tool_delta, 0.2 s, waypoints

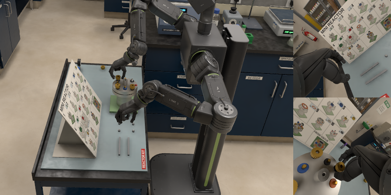R -71 976 1567, 1 100 1, -100 1 8, 33, tips 12 15 104, 20 61 106, 5 62 105, -8 34 50, -18 34 45. L -9 940 1163, 0 100 0, 100 0 4, 33, tips 12 -17 104, 20 -62 106, 5 -62 105, -8 -34 55, -18 -33 50. Base. Camera 1146, 5 57 82, 100 -8 0

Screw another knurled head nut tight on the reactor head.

R500499500498500428499t501502500i500500500m499500500r500499504l500500503 L500500500500500501499t500500500i500500500m501501500l500500500 B500500500
